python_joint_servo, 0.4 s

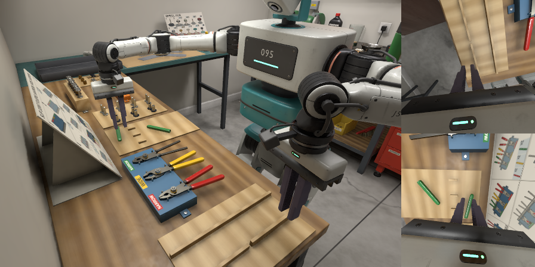R joints 84 45 -79 78 85 -96 -49, 545 -304 72, 0 1 -100, 99 -16 0, 21. L joints 98 69 -90 114 96 -96 -143, 402 328 114, 0 0 -100, -13 -99 0, 15. Torso joints 356. Base. Camera 763 508 521, -50 -69 -53, -81 58 1
right.servo_j([1.474, 0.786, -1.380, 1.358, 1.484, -1.676, -0.854])
right.gripper.move(0.021)
left.servo_j([1.711, 1.208, -1.564, 1.987, 1.674, -1.679, -2.490])
left.gripper.move(0.015)
torso.move(0.356)
base.move(0.000, 0.000, 0.000)

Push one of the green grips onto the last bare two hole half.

right.servo_j([1.441, 0.787, -1.386, 1.305, 1.457, -1.641, -0.821])
